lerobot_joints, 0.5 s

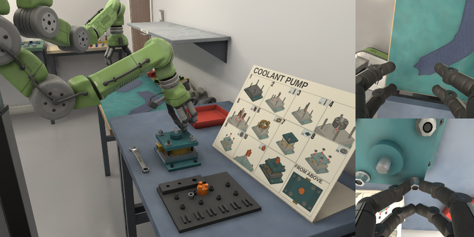R joints -24 -1 22 89 145 107 58, 522 -5 94, 34 14 -93, -37 93 0, 8, tips 18 -12 146, 18 13 147, -18 7 144, -18 -6 144. L joints 59 -10 64 60 118 151 -99, 295 561 170, 0 0 -100, 92 39 0, 55, tips 19 35 146, 18 -36 146, -18 -35 147, -18 35 146. Torso joints 843. Base. Camera 369 -899 481, 13 92 -38, 99 -14 -1
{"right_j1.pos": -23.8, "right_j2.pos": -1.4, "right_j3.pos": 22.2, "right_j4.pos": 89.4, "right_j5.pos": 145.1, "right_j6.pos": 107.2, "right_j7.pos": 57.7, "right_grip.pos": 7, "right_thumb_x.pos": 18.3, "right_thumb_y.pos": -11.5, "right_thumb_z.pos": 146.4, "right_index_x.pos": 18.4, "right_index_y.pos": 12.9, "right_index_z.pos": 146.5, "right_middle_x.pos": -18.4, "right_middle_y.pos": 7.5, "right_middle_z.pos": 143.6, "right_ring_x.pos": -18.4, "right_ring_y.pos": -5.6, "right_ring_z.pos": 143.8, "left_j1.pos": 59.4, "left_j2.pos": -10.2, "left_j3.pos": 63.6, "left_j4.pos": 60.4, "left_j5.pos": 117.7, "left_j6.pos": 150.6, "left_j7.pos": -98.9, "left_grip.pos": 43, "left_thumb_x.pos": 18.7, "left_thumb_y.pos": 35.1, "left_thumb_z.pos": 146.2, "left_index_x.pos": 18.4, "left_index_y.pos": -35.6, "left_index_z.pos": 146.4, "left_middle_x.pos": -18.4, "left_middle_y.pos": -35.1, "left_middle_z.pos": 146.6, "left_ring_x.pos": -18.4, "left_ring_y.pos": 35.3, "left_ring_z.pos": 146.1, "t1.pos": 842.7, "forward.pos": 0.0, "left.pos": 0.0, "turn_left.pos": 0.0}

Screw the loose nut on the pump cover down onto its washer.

{"right_j1.pos": -32.8, "right_j2.pos": 9.4, "right_j3.pos": 19.3, "right_j4.pos": 78.2, "right_j5.pos": 114.3, "right_j6.pos": 125.2, "right_j7.pos": 116.7, "right_grip.pos": 0, "right_thumb_x.pos": 18.3, "right_thumb_y.pos": -3.9, "right_thumb_z.pos": 143.2, "right_index_x.pos": 18.4, "right_index_y.pos": -1.9, "right_index_z.pos": 140.3, "right_middle_x.pos": -18.4, "right_middle_y.pos": 2.7, "right_middle_z.pos": 141.4, "right_ring_x.pos": -18.4, "right_ring_y.pos": 0.1, "right_ring_z.pos": 141.5, "left_j1.pos": 59.3, "left_j2.pos": -10.2, "left_j3.pos": 63.7, "left_j4.pos": 60.4, "left_j5.pos": 117.6, "left_j6.pos": 150.6, "left_j7.pos": -98.9, "left_grip.pos": 43, "left_thumb_x.pos": 18.7, "left_thumb_y.pos": 34.9, "left_thumb_z.pos": 146.2, "left_index_x.pos": 18.4, "left_index_y.pos": -36.2, "left_index_z.pos": 146.3, "left_middle_x.pos": -18.4, "left_middle_y.pos": -34.9, "left_middle_z.pos": 146.6, "left_ring_x.pos": -18.4, "left_ring_y.pos": 35.4, "left_ring_z.pos": 146.2, "t1.pos": 842.7, "forward.pos": 0.1, "left.pos": -0.1, "turn_left.pos": 0.0}
